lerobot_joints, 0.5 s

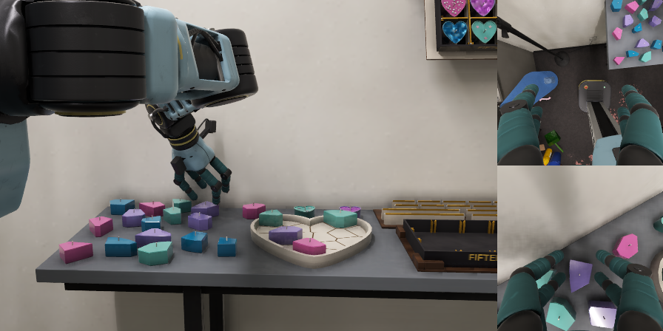R joints 87 16 -105 54 -113 63 -18, 692 -168 902, 45 -20 -87, -40 -92 0, 44, tips 19 -30 131, 19 30 131, -19 29 131, -19 -30 131. L joints 127 60 -77 125 -58 110 -18, 323 201 1214, 20 0 -98, 0 -100 0, 112, tips 19 66 131, 19 -66 131, -19 -66 131, -19 66 131. Torso joints 704. Base. Camera -357 -456 1197, 96 18 -22, 19 -98 -1
{"right_j1.pos": 86.7, "right_j2.pos": 15.6, "right_j3.pos": -105.2, "right_j4.pos": 54.2, "right_j5.pos": -112.6, "right_j6.pos": 63.3, "right_j7.pos": -17.6, "right_grip.pos": 39, "right_thumb_x.pos": 18.6, "right_thumb_y.pos": -30.1, "right_thumb_z.pos": 131.2, "right_index_x.pos": 18.6, "right_index_y.pos": 29.8, "right_index_z.pos": 131.2, "right_middle_x.pos": -18.6, "right_middle_y.pos": 29.3, "right_middle_z.pos": 131.0, "right_ring_x.pos": -18.6, "right_ring_y.pos": -29.9, "right_ring_z.pos": 131.1, "left_j1.pos": 127.0, "left_j2.pos": 60.3, "left_j3.pos": -76.8, "left_j4.pos": 125.5, "left_j5.pos": -57.6, "left_j6.pos": 109.9, "left_j7.pos": -17.8, "left_grip.pos": 100, "left_thumb_x.pos": 18.6, "left_thumb_y.pos": 66.1, "left_thumb_z.pos": 131.0, "left_index_x.pos": 18.6, "left_index_y.pos": -66.1, "left_index_z.pos": 131.0, "left_middle_x.pos": -18.6, "left_middle_y.pos": -66.1, "left_middle_z.pos": 131.0, "left_ring_x.pos": -18.6, "left_ring_y.pos": 66.2, "left_ring_z.pos": 131.0, "t1.pos": 704.4, "forward.pos": 0.0, "left.pos": 0.0, "turn_left.pos": 0.0}

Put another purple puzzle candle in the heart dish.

{"right_j1.pos": 85.0, "right_j2.pos": 14.9, "right_j3.pos": -105.7, "right_j4.pos": 52.8, "right_j5.pos": -113.4, "right_j6.pos": 61.7, "right_j7.pos": -17.1, "right_grip.pos": 40, "right_thumb_x.pos": 18.6, "right_thumb_y.pos": -30.8, "right_thumb_z.pos": 131.3, "right_index_x.pos": 18.6, "right_index_y.pos": 30.8, "right_index_z.pos": 131.2, "right_middle_x.pos": -18.6, "right_middle_y.pos": 30.3, "right_middle_z.pos": 131.1, "right_ring_x.pos": -18.6, "right_ring_y.pos": -31.1, "right_ring_z.pos": 131.1, "left_j1.pos": 127.0, "left_j2.pos": 60.3, "left_j3.pos": -76.8, "left_j4.pos": 125.5, "left_j5.pos": -57.6, "left_j6.pos": 109.9, "left_j7.pos": -17.8, "left_grip.pos": 100, "left_thumb_x.pos": 18.6, "left_thumb_y.pos": 66.1, "left_thumb_z.pos": 131.0, "left_index_x.pos": 18.6, "left_index_y.pos": -66.1, "left_index_z.pos": 131.0, "left_middle_x.pos": -18.6, "left_middle_y.pos": -66.1, "left_middle_z.pos": 131.0, "left_ring_x.pos": -18.6, "left_ring_y.pos": 66.1, "left_ring_z.pos": 131.0, "t1.pos": 704.4, "forward.pos": -0.1, "left.pos": 0.0, "turn_left.pos": 0.0}
